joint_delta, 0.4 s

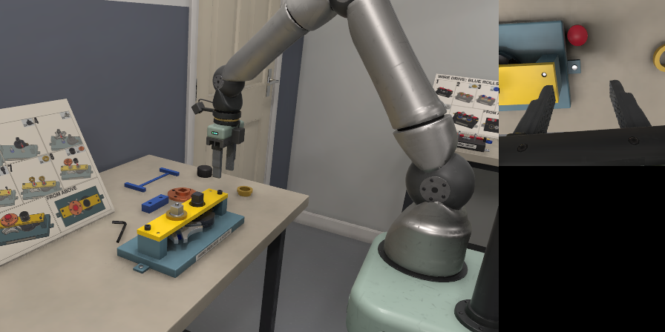R joints 5 28 -8 104 5 49 -16, 535 -98 978, 0 0 -100, 1 -100 0, 58. Torso joints 544. Camera 52 833 1360, 38 -86 -33, -90 -43 8

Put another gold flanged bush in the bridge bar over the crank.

R578528494463506509416500
